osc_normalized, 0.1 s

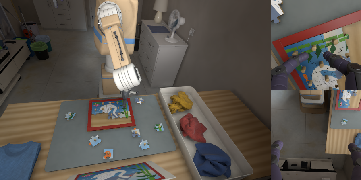R 279 54 616, 0 0 -100, 0 100 0, 126, tips 0 -74 146, 0 74 147. L -63 341 75, -1 0 -100, 28 96 0, 28, tips 0 23 146, 0 -22 146. Base. Camera 59 970 805, -21 -71 -68, -98 19 10

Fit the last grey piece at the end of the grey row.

[0.000, 0.000, 0.000, 0.000, 0.000, 0.000, -1.00, 0.000, 0.000, 0.000, 0.000, 0.000, 0.000, -0.040, -0.021, 0.000, 0.000, 0.000, -0.114, 0.54, 0.000, 0.000, 0.000, 0.000, 0.000, 0.000, 0.000, 0.000, 0.000]
